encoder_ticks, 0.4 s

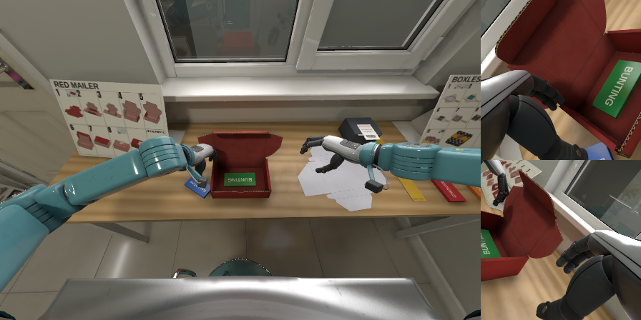R joints 124 74 -146 123 11 -5 80, 458 -229 891, 17 34 -93, 77 54 34, 60, tips 15 9 124, 21 84 125, 4 84 125. L joints 52 40 -62 128 28 -83 52, 447 109 853, 1 1 -100, -94 35 -1, 73, tips 15 -3 124, 21 -90 125, 4 -91 126. Torso joints 263. Base. Head 0 54. Camera 159 0 1307, 58 0 -81, 0 -100 0
3460,2886,385,3450,2176,1997,2953,60,15,9,124,21,84,125,4,84,125,2639,2502,1342,3502,2369,1105,2637,73,15,-3,124,21,-90,125,4,-91,126,263,0,0,2048,2047,2666

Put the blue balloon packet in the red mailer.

3461,2886,384,3450,2176,1997,2953,60,15,9,124,21,84,125,4,84,125,2582,2660,1348,3454,2473,1363,2434,77,15,-1,124,21,-92,125,4,-93,126,263,0,0,2048,2047,2666
